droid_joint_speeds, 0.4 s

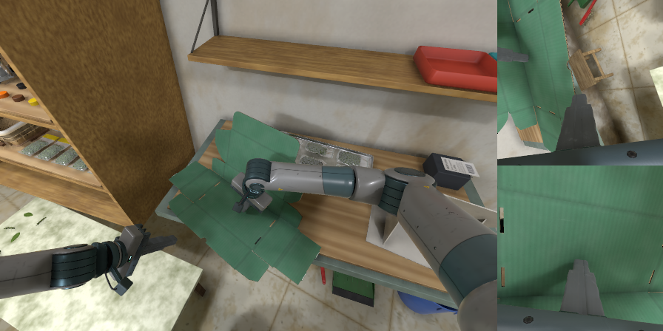R joints 62 20 -88 102 -129 77 -57, 576 16 859, 23 16 -96, 61 74 27, 0. L joints 40 73 -88 136 8 -36 -35, 439 239 890, 54 -45 -71, -55 45 -70, 0. Torso joints 813. Base. Head 0 46. Camera 135 2 1539, 69 0 -72, 0 -100 0

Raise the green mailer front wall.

[-0.01, -0.01, -0.01, -0.03, -0.01, -0.02, -0.01, 1.00, -0.04, -0.10, 0.01, -0.07, -0.06, -0.02, 0.02, 1.00, 0.000, 0.000, 0.000, 0.000, 0.00, 0.00]
